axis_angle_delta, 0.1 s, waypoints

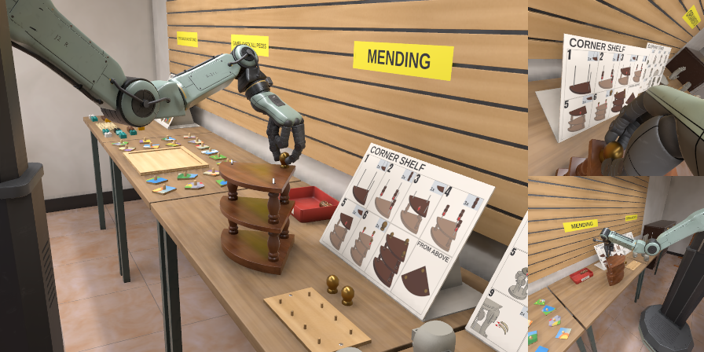R 382 -609 248, 0 0 -100, -75 -66 0, 20, tips 18 36 149, 31 74 150, 9 75 150, -13 52 68. Base. Camera -854 -305 576, 94 -19 -29, -20 -98 0

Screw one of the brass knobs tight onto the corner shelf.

position: 0.1 -0.1 0.1; gripper: 0.4; thumb: 0.5 1.5 -0.4; index: -0.1 -0.6 -0.2; middle: 0.0 -0.6 -0.2; ring: 0.0 0.0 0.1
base: -0.1 0.0 0.0
